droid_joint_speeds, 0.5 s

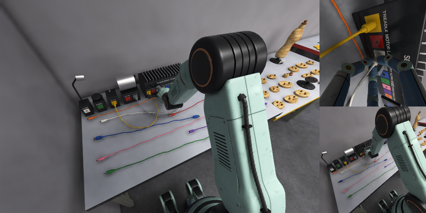R joints 3 25 117 4 -31 37, 616 -45 47, 85 -9 -53, 34 -66 66, 8, tips 0 -9 149, 16 9 147, -7 4 146. Torso joints 165. Base. Camera 52 181 593, 62 -24 -75, -37 -93 0

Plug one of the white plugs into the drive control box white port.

[0.00, 0.00, -0.01, 0.00, 0.00, 0.00, 1.00, 0.000, -0.004, -0.007, -0.003, -0.001, -0.003, -0.014, 0.000, 0.006, 0.000, 0.000, 0.000, 0.000]
